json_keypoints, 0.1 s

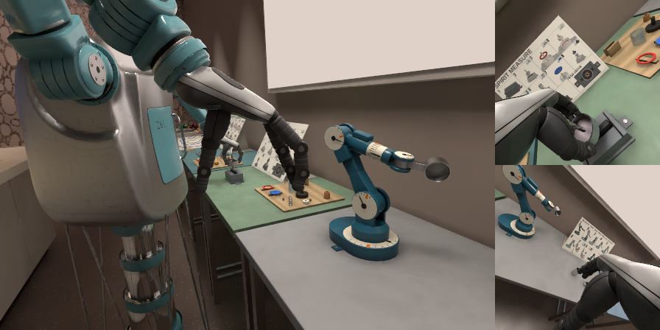R 347 -434 1163, 0 0 -100, 100 0 0, 96, tips 15 -12 123, 21 106 124, 4 106 125. L 239 648 951, 0 0 -100, -94 -34 0, 48, tips 16 -13 125, 21 -76 125, 4 -75 126. Base. Camera 359 -775 1264, -3 97 -23, 100 2 -7
{"right": {"points": [346.5, -434.0, 1283.3, 288.5, -434.0, 1163.3, 404.5, -433.9, 1163.3], "thumb": [15.0, -11.9, 123.1], "index": [21.2, 105.6, 124.3], "middle": [4.0, 106.2, 125.3]}, "left": {"points": [238.8, 647.9, 1070.9, 206.6, 636.7, 950.9, 270.7, 659.6, 950.8], "thumb": [15.7, -12.8, 124.6], "index": [21.2, -76.5, 125.2], "middle": [3.9, -75.3, 125.5]}, "base": [0.0, 0.0, 0.000]}

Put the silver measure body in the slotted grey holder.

{"right": {"points": [346.5, -433.9, 1283.4, 288.5, -434.0, 1163.4, 404.5, -433.9, 1163.4]}, "left": {"points": [238.8, 647.9, 1056.8, 213.4, 639.1, 936.9, 263.9, 657.2, 936.8], "thumb": [16.1, -28.7, 122.6], "index": [20.9, -66.9, 123.6], "middle": [4.2, -67.8, 123.6]}, "base": [-0.1, 0.2, 0.000]}
